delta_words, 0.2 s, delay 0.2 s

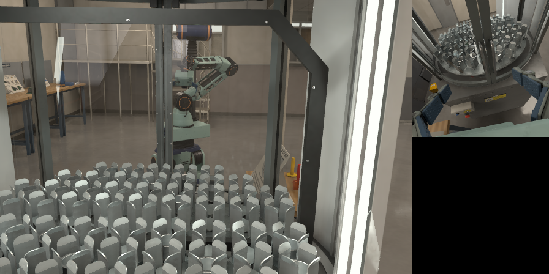R -120 224 1774, -7 54 -84, -100 -2 7, 138. Base. Camera 779, 0 23 97, 100 -2 0

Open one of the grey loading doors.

R left 37 down 17 away 1 tipaway 4 ccw 2 B500500500
